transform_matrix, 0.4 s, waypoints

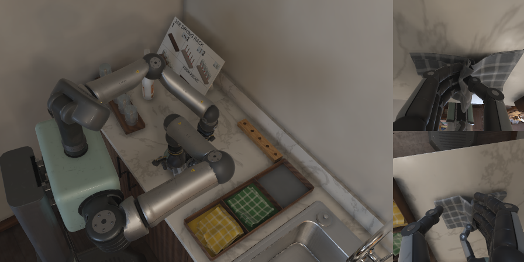R 410 66 1001, 2 1 -100, -13 99 1, 59, tips 0 -39 145, 23 38 147, 0 37 147, -23 37 146. L 510 133 938, -33 -2 -94, 12 -99 -2, 1, tips 0 17 145, 23 -1 145, 0 -2 146, -23 3 146. Base. Camera 18 -730 2320, 33 55 -76, 90 -43 8
right matrix: -0.992 -0.128 0.017 0.410 -0.128 0.992 0.014 0.066 -0.019 0.012 -1.000 1.001; gripper: 0.059; thumb: 0.000 -0.039 0.145; index: 0.023 0.038 0.147; middle: 0.000 0.037 0.147; ring: -0.023 0.037 0.146
left matrix: 0.936 0.118 -0.331 0.510 0.118 -0.993 -0.021 0.133 -0.331 -0.020 -0.943 0.938; gripper: 0.001; thumb: 0.000 0.017 0.145; index: 0.023 -0.001 0.145; middle: 0.000 -0.002 0.146; ring: -0.023 0.003 0.146
base: 0.000 0.000 0.000

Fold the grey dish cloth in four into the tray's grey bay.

right matrix: -0.991 -0.128 0.046 0.412 -0.127 0.992 0.021 0.102 -0.048 0.015 -0.999 0.994; gripper: 0.060; thumb: 0.000 -0.040 0.145; middle: 0.000 0.038 0.147; ring: -0.023 0.038 0.146
left matrix: 0.936 0.119 -0.330 0.511 0.119 -0.993 -0.020 0.133 -0.330 -0.021 -0.944 0.938; gripper: 0.000; thumb: 0.000 0.012 0.143; middle: 0.000 0.003 0.144; ring: -0.023 0.003 0.145
